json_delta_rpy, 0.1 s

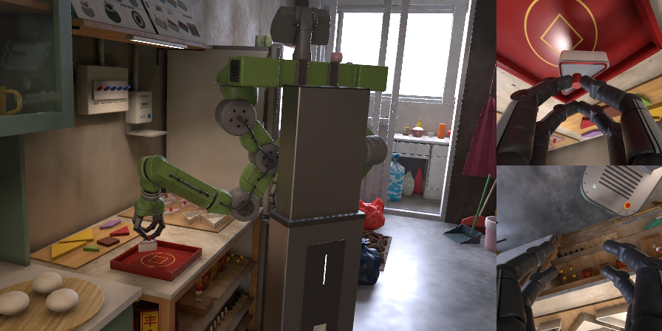R 326 -146 110, 0 0 -100, -46 89 0, 60, tips 18 -38 147, 18 37 147, -18 37 147, -18 -38 147. L 219 439 93, 34 0 -94, 0 100 0, 5, tips 18 7 145, 18 -14 145, -18 -5 145, -18 4 145. Base. Camera -1151 760 616, 88 -44 -20, -44 -90 5

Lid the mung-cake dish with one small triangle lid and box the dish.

{"right": {"grip": 0.48}, "left": {"position": {"x": 0.2, "y": 0.3, "z": -3.0}, "rotation": {"roll": 0.0, "pitch": -0.4, "yaw": 0.0}, "grip": 0.00}}
